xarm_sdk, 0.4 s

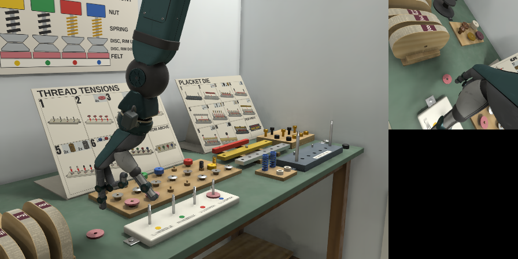R 527 251 78, -27 -14 -95, 85 43 -30, 71, tips 15 -12 123, 15 105 124, 6 43 74. Camera -17 574 341, 72 -66 -20, -68 -74 0
arm.set_servo_cartesian([527.1, 251.2, 78.5, -162.3, 0.1, 116.9])
arm.set_gripper_position(630)
arm.move_thumb(15.1, -11.9, 123.1)
arm.move_index(15.0, 105.2, 123.8)
arm.move_middle(5.9, 43.4, 74.4)

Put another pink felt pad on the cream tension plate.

arm.set_servo_cartesian([545.2, 268.3, 78.7, -168.1, -0.6, 115.8])
arm.set_gripper_position(434)
arm.move_thumb(15.1, 2.6, 124.3)
arm.move_index(14.9, 88.0, 121.8)
arm.move_middle(5.7, 43.6, 74.0)
